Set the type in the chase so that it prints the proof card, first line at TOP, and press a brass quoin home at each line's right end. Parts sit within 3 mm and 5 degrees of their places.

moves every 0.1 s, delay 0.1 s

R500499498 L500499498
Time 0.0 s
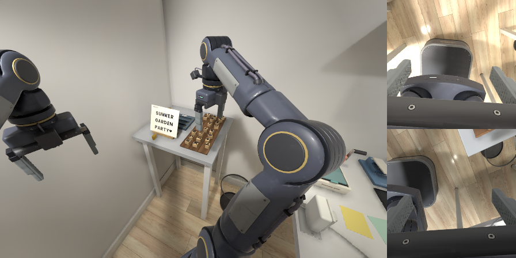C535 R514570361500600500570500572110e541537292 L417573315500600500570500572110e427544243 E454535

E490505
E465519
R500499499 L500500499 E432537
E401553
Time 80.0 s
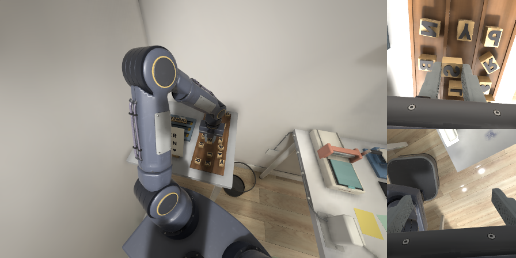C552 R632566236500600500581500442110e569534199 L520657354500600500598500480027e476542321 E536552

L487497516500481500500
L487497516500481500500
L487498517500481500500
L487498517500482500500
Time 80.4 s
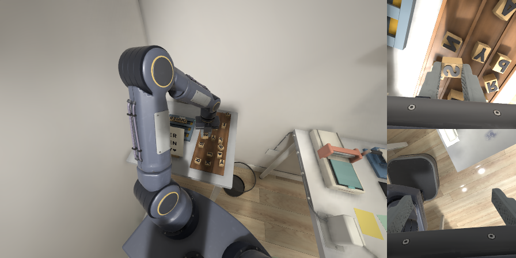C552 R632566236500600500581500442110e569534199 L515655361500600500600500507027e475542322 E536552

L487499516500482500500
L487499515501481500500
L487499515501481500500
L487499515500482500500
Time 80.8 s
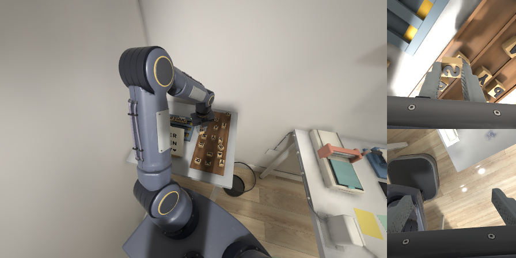C552 R632566236500600500581500442110e569534199 L509655368500600500594500534027e474543323 E536552

L487499515500481500500
L488500516500481500500
L489500517500481500500
L489500517501482500500
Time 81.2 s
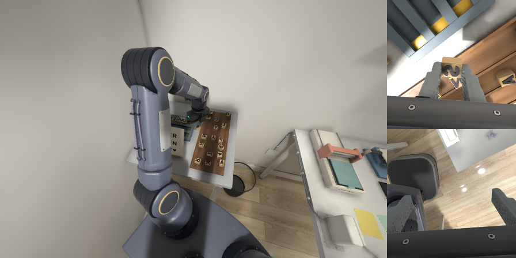C552 R632566236500600500581500442110e569534199 L504655374500600500581500559027e475544324 E536552

L489500516501482500500
L489501516500481500500
L488502516500481500500
L488502516500482500500
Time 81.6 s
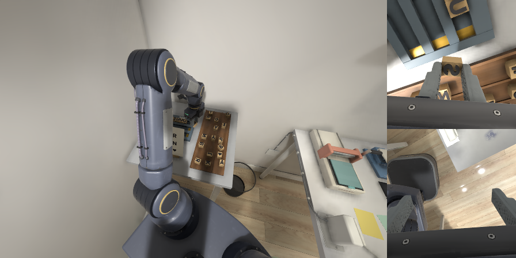C552 R632566236500600500581500442110e569534199 L500655382500600500562500578027e476546327 E536552

L488501515501482500500
L488500515501482500500
L488502514500482500500
L489505513500485500500
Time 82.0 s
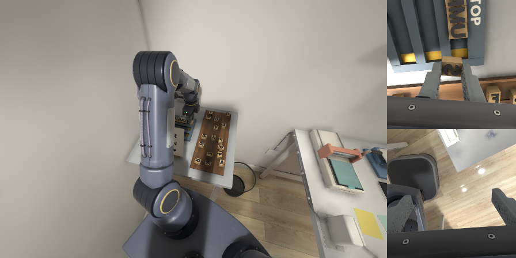C552 R632566236500600500581500442110e569534199 L494656389500600500536500593027e478549331 E536552

L493510509500490500500
L497513504
L498511500501499500500
L499507498
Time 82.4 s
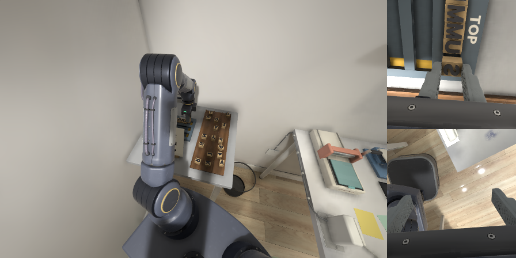C552 R632566236500600500581500442110e569534199 L492660392500600499524501597027e479551334 E536552

hold
L500500499
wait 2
L500500500
hold
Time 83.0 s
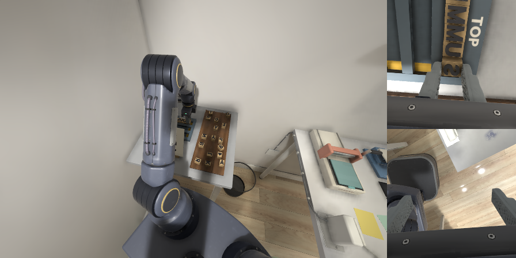C552 R632566236500600500581500442110e569534199 L492662392500600500524500597027e479552334 E536552

L500501499
L500502499
L500503499
L500504500
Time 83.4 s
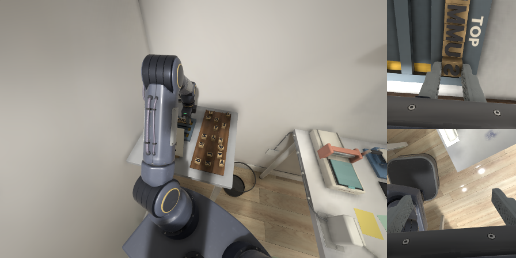C552 R632566236500600500581500442110e569534199 L492663392500600500524500597027e480552335 E536552

L499504500
L498504500
L497503500
L496501500
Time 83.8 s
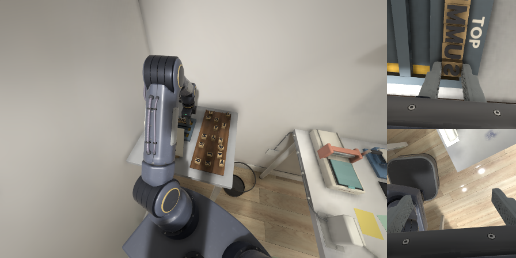C552 R632566236500600500581500442110e569534199 L492665392500600500524500597027e480553336 E536552

hold
hold
hold
L499500500500499500515
L499500500500499500509
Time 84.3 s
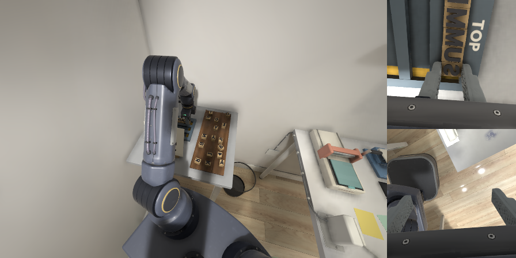C552 R632566236500600500581500442110e569534199 L491665392500600500524500597027e480553336 E536552

hold
hold
L500499499
hold
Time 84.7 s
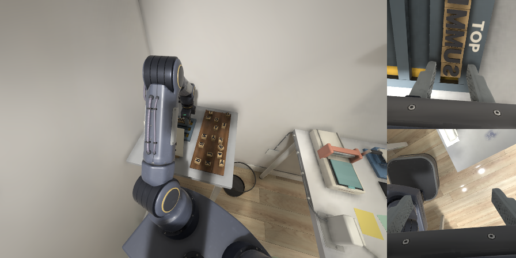C552 R632566236500600500581500442110e569534199 L491665393500600500523500597042e480553336 E536552

hold
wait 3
L499495500
L500491500500501500500
L501485498500503500500
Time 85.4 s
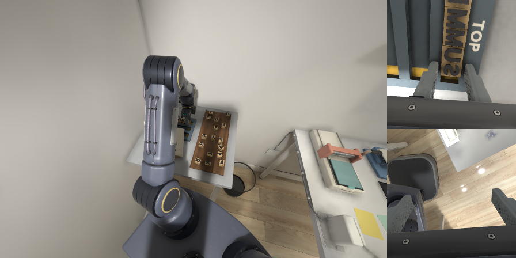C552 R632566236500600500581500442110e569534199 L491665393500600500523500597036e480553336 E536552

L503483496500507500500
L505486493500512500500
L508491490500517500500
L509495489500518500500e492495495
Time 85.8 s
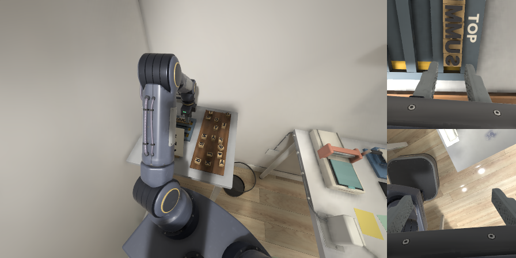C552 R632566236500600500581500442110e569534199 L492659391500600500533500594036e478550333 E536552

L509496488499519500500
L508497489499519500500
L509497488500519499500
L509498488500519499500
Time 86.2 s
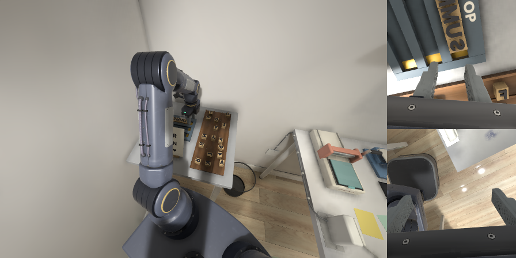C552 R632566236500600500581500442110e569534199 L496657387500600500557501582036e476548331 E536552

L509498488500519500500
L509499489500519500500
L509499489500519500500
L508500488500519500500
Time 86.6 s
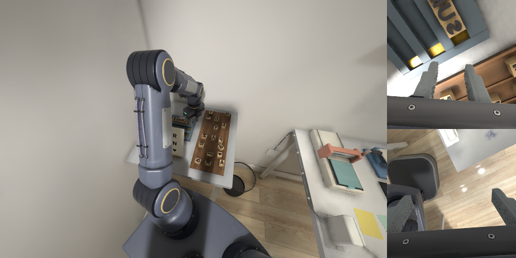C552 R632566236500600500581500442110e569534199 L500657382500600500577500563036e474547329 E536552

L509499488500519500500
L508499489500519500500
L509499489500519500500
L508500489500518500500
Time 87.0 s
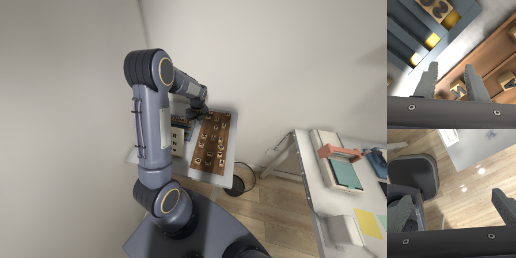C552 R632566236500600500581500442110e569534199 L504657378500600500592500539036e474546328 E536552

L509500489500518500500
L509501489500519500500
L509501489500519500500
L509501489500519500500
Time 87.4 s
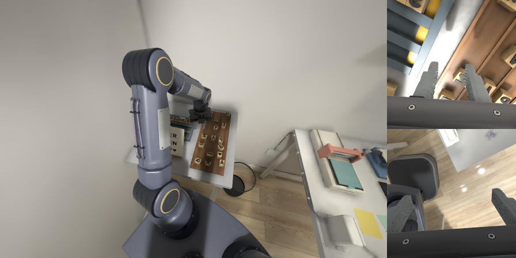C552 R632566236500600500581500442110e569534199 L508657373500600500599500513036e474545327 E536552

L508501489500519500500
L508502488500518500500
L509503489500518500500
L508507490500516500500
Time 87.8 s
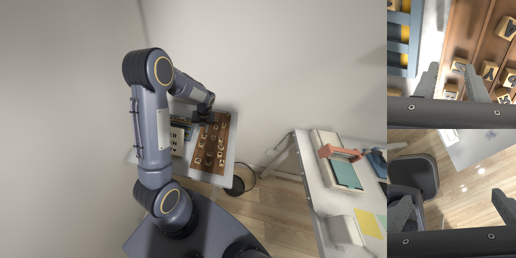C552 R632566236500600500581500442110e569534199 L512658368499600500598501482036e474545327 E536552

L506511492499513500500
L503514496500508499500
L500515499
L498512499500500500500
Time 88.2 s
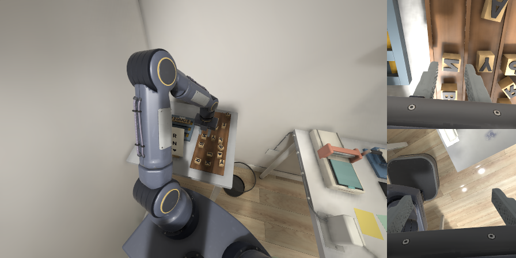C552 R632566236500600500581500442110e569534199 L515662366500600500594500466036e475547329 E536552

L499508499
hold
hold
hold
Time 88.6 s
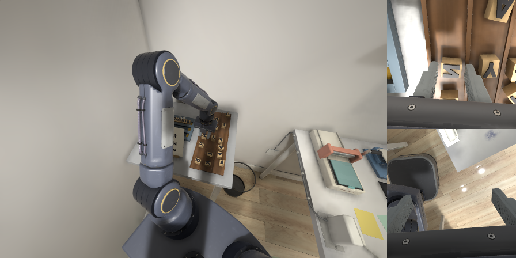C552 R632566236500600500581500442110e568534199 L515666366500600500594500466036e477549331 E536552

L499500499500500500487
hold
hold
hold
hold
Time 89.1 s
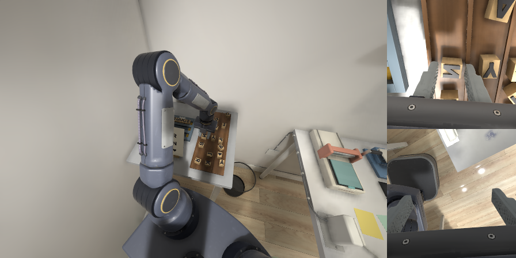C552 R632566236500600500581500442110e568534199 L515666366500600500594500466035e477549331 E536552

hold
hold
L499499500500500500495
hold
hold
L500499499
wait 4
L500496499
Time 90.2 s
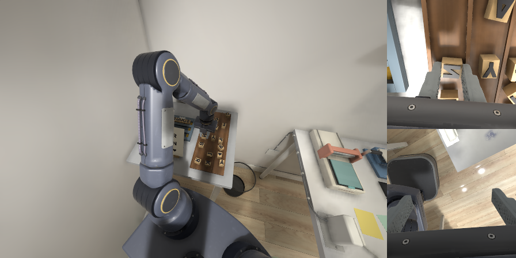C552 R632566236500600500581500442110e568534199 L515666366499600500594500466027e477549331 E536552

L500491499
L499482500
L497476500500498500500
L490479503500492500500
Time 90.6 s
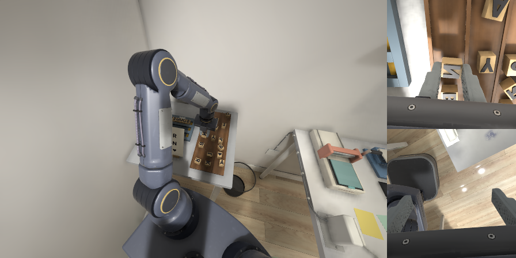C552 R632566236500600500581500442110e568534199 L514661366499600500594500466027e475547329 E536552

L483487506500485500500
L479492508500481500500
L478494508500481500500
L479497508500481500500
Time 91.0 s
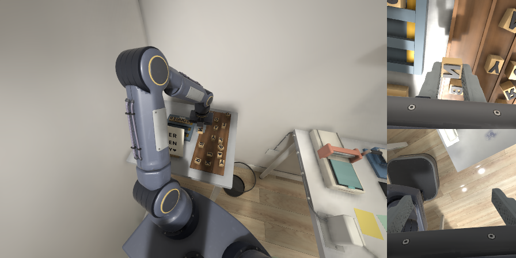C552 R632566236500600500581500442110e569534199 L508656368500600500599500487027e471544325 E536552

L479498509500480500500
L479499509500481500500
L479499508501481500500
L479499508501481500500
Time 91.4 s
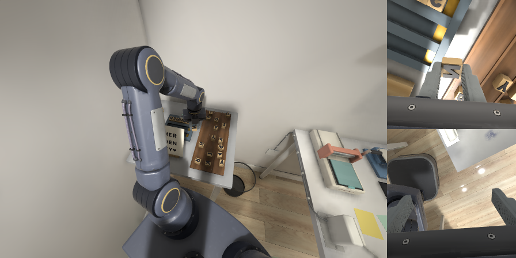C552 R632566236500600500581500442110e569534199 L499655372500600499599500515027e469543324 E536552

L478499508500481500500
L478499508500481500500
L479499508500481500500
L479498508500481500500
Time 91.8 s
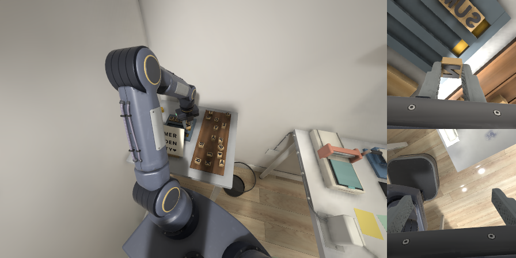C552 R633566236500600500581500442110e569534199 L489655376500600500589500546027e467543323 E536552

L480498508500481500500
L479499508500481500500
L479500508500482500500
L478501508500481500500
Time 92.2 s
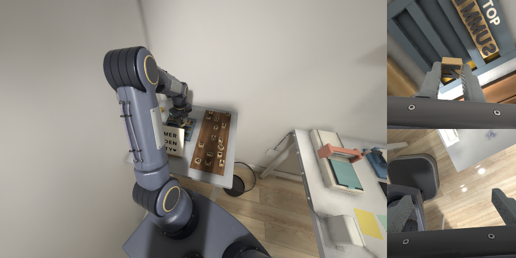C552 R633566236500600500581500442110e569534199 L481655380500600499573500568027e465544324 E536552

L479501509501481500500
L479500509501481500500
L479500509500481500500
L478502508500481500500
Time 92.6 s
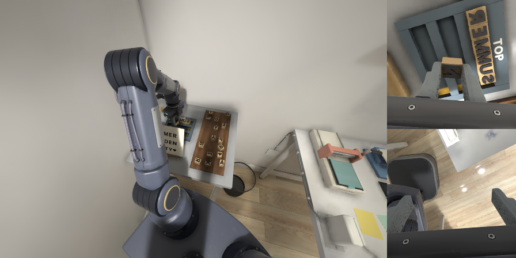C552 R633566236500600500581500442110e569534199 L473655383500600500554500584027e465545325 E536552

L478503508500481500500
L480504508500482500500
L483505507500485500500
L489510504500490500500
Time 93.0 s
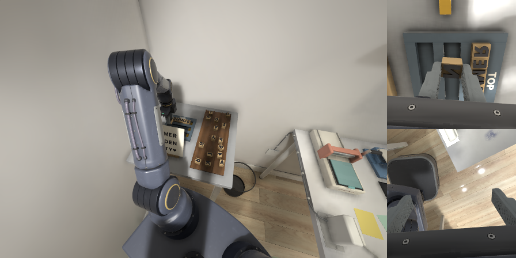C552 R633566236500600500581500442110e569534199 L464657388500600499527500596027e465547329 E536552

L495514501
L498512499
L499507499
hold
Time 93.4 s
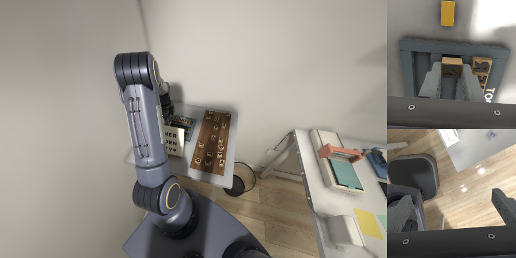C552 R633566236500600500581500442110e569534199 L462662388500600499524500597027e465549331 E536552

L500500499
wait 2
L500500498
hold
L500501498
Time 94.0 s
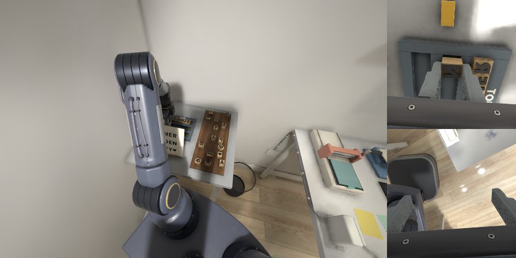C552 R633566236500600500581500442110e569534199 L462663388500600499524500597027e465549332 E536552

L500502499
L500504499
L500505499
L500505499
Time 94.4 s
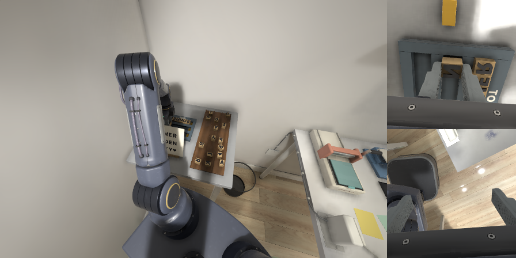C552 R633566236500600500581500442110e569534199 L463664388500600500524500597027e465550333 E536552

L499505499
hold
L499501500
hold
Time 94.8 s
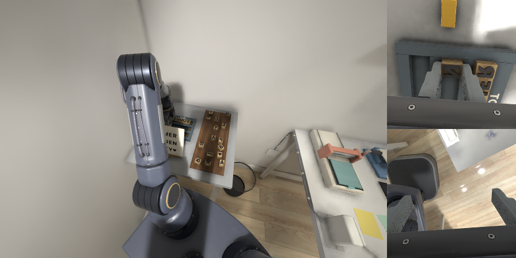C552 R632566236500600500581500442110e569534199 L462666388500600500524500597027e465551333 E536552

hold
hold
L499499499501500500514
L499499499500500500509
hold
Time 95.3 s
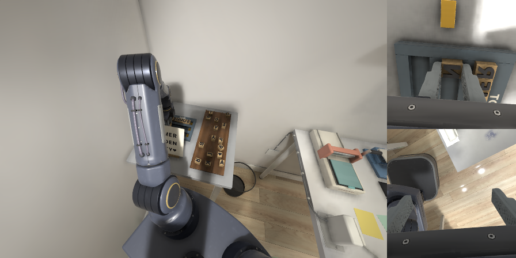C552 R633566236500600500581500442110e569534199 L462666388500600500524500597027e465551333 E536552

hold
hold
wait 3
L500496499
L500491499
